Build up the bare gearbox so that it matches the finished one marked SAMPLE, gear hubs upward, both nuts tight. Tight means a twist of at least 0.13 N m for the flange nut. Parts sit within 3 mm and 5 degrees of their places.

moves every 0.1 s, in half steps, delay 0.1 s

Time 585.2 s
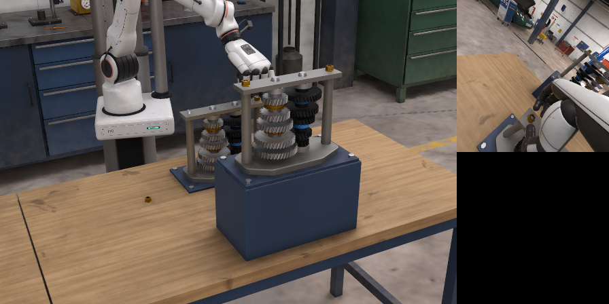C525 R516662689502600500569498428021t523537655i524597657m509562605r486556592l470556584e413582779

hold
hold
Rr500500501
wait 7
R499498501500494500500
R499498501500488500500
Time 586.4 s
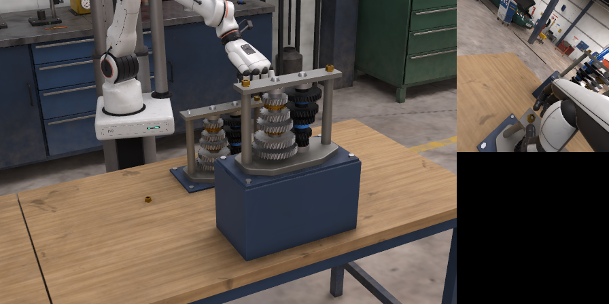C525 R516662689502600500570498428021t523537655i524597657m509561605r486557594l470556585e413582779

R497498500499484499500
R497498500499484499500
R497498500500486500500
R499498501501486499500
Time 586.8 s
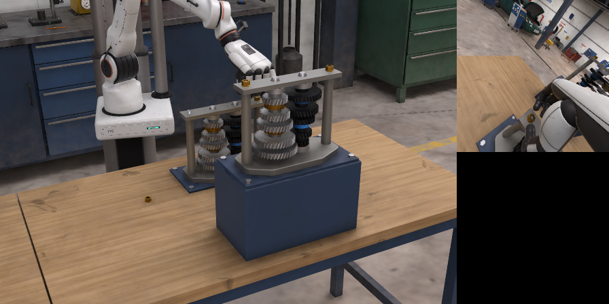C525 R516662689502600499577498437021t523537655i524597657m509561605r486557594l470556585e413582778

R499498501501484499500
R497496503500484500500
R497498500500486500500
R497498500500486500500
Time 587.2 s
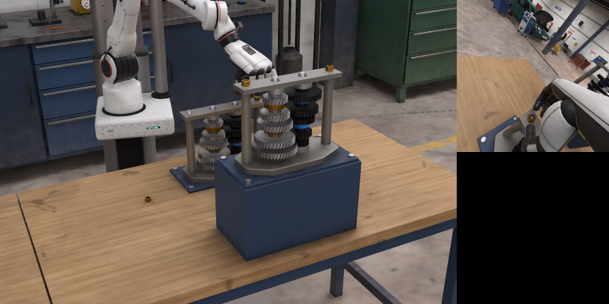C525 R516662689502600499584498446021t523537655i524597657m509561605r486557594l470556585e414582777

R497498500501486499500
R499496501501486499500
hold
R496498502500498500500
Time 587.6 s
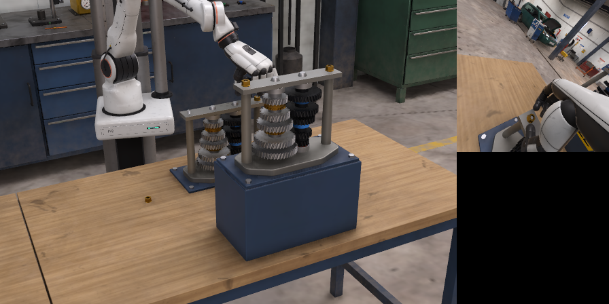C525 R517662688502600500590498456021t523537655i524597657m509561605r486557594l470556585e414583775

R496498502
hold
R499498501500498500500t501503500i500497500
R500500503500492500500t501505500i500494500
R500500503500484500500
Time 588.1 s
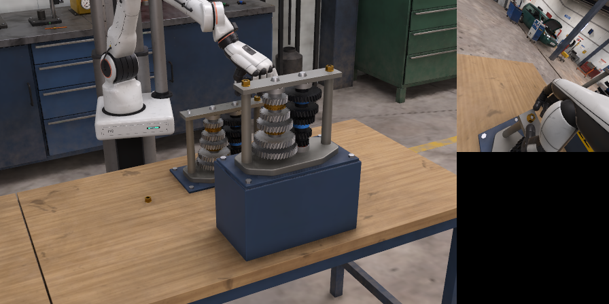C525 R516662688502600500590498456020t524537655i524596657m509561605r486557594l470556585e414583774

R500498503500480503500
R499498504500482503500t500502499i500499499
R499500504500488500500
R497498503501496499500t500497499i501498499
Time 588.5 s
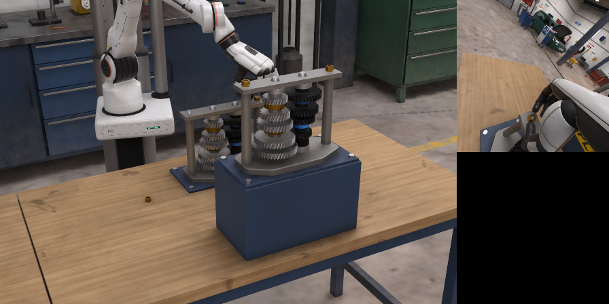C525 R517663689500600500595500468013t524542655i524591657m509561605r486557594l470556585e416585772

R497498500t500500499i501495498m500500497r500500497l500500498
Rt500504499i501493498m500499495r500500496l501500496
Rt500502501i499501501m500500501r500500501l500500501
hold
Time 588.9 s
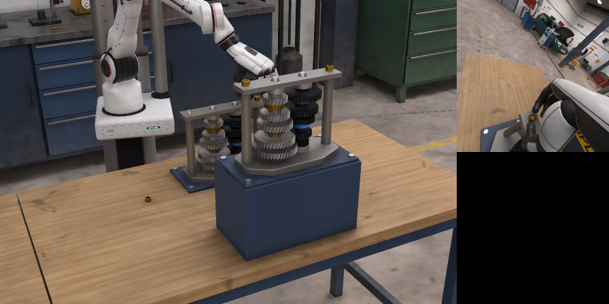C525 R517663689501600500595499470010t524543653i525587655m509561602r486557591l470556582e416585771

Rt500503501i500497501
Ri501495500
Rt500504500i501495500
Rt500499500i500495500
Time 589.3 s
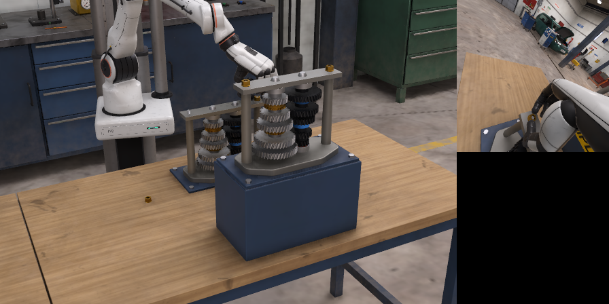C525 R517663689501600500595499470006t524546655i525586657m509561605r486557594l469556585e416585771

Ri500495500
Ri500495500
R497498503t500504499i500497499r500500499l501500499
Rt501511496i502492495m500500497r500500496l501500497
Rt502517493i503486491m500499495l501500496
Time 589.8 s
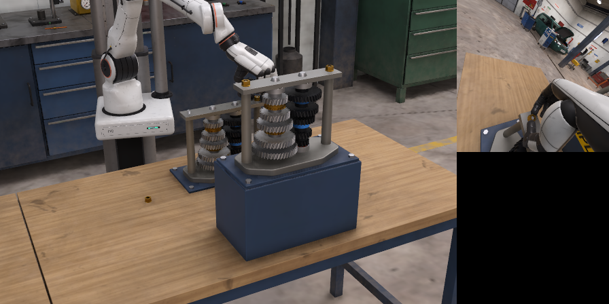C525 R517663689501600500595499470005t524545655i526581657m509561605r486557594l470556585e416585771

Rt502517492i503484490r500500496l501501496
Rt502518492i503482490m500500495r500500496l501501496
Rm500500495r500500496l501501496
Rm500500496r500501496l500501497
